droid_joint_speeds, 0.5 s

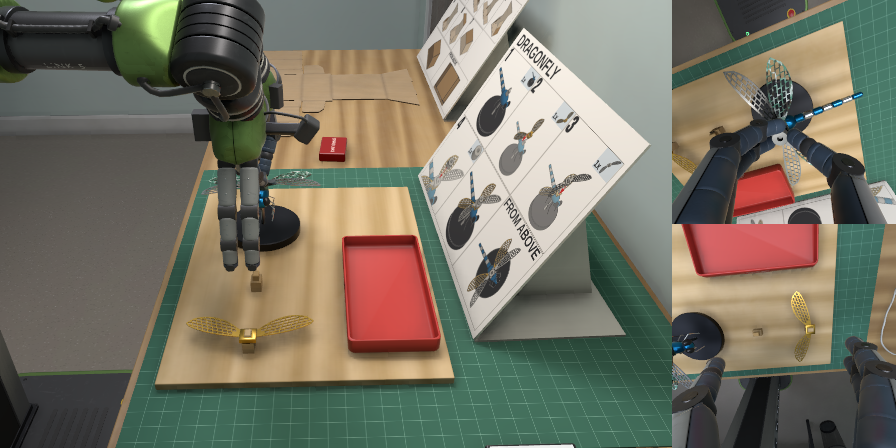R joints 11 5 86 40 -97 83, 491 -226 159, 0 0 -100, -1 -100 0, 126, tips 0 -75 146, 12 74 147, -12 74 147. L joints -39 19 61 -38 -90 -73, 490 -26 115, 0 -1 -100, 43 90 -1, 6, tips 0 11 145, 12 -7 145, -12 -16 148. Torso joints 841. Base. Camera 570 -835 544, 3 84 -54, 100 -4 0

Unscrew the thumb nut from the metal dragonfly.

[0.00, 0.00, 0.00, 0.00, 0.00, 0.00, 0.00, 0.000, 0.000, 0.000, 0.000, 0.000, 0.000, 0.000, 0.000, 0.000, 0.01, 0.03, -0.04, 0.03, -0.07, 0.11, 1.00, 0.000, 0.000, 0.000, 0.000, 0.000, 0.000, 0.000, 0.000, 0.000, 0.000, 0.000, 0.000, 0.000]
